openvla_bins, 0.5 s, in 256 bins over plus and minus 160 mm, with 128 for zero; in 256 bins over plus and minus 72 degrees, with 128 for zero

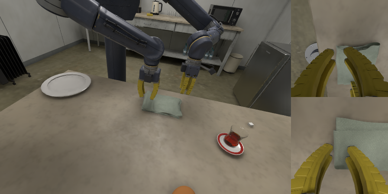R 9 -7 687, -9 78 61, 97 21 -13, 33. L 205 -33 696, -10 81 58, -15 56 -81, 22. Camera 453, 9 -78 -62

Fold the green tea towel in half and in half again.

128 128 128 128 128 128 74 114 143 150 127 134 132 48
